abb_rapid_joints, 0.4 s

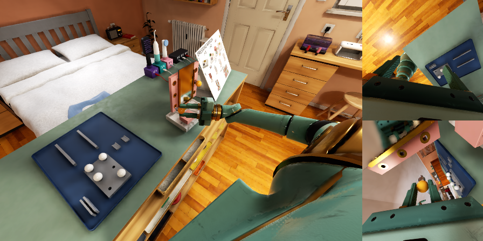R joints 4 60 -21 91 -22 50 -26, 475 -314 158, 63 78 3, -20 20 -96, 28. L joints 130 72 -96 111 -126 144 -134, 370 369 394, 1 0 -100, 87 -50 0, 110. Torso joints 381. Base. Head -36 47. Camera 115 -47 577, 55 -40 -73, -59 -81 0
T_ROB_R: MoveAbsJ [4.3,60.1,-21.1,91.2,-21.9,50.5,-26.2], vmax, fine, tool0;
T_ROB_R: g_MoveTo 28.1;
T_ROB_L: MoveAbsJ [129.7,71.9,-95.9,111.5,-126.4,143.7,-133.8], vmax, fine, tool0;
T_ROB_L: g_MoveTo 110.0;
Set_torso [380.9];
Set_base [0.0,0.0,0.0];
Set_head [-35.9,47.1];

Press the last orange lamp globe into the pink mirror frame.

T_ROB_R: MoveAbsJ [10.3,52.1,-18.7,78.5,-21.4,58.6,-31.6], vmax, fine, tool0;
T_ROB_R: g_MoveTo 0.0;
T_ROB_L: MoveAbsJ [129.8,71.9,-95.9,111.6,-126.5,143.8,-133.7], vmax, fine, tool0;
Set_base [-0.2,0.0,0.0];
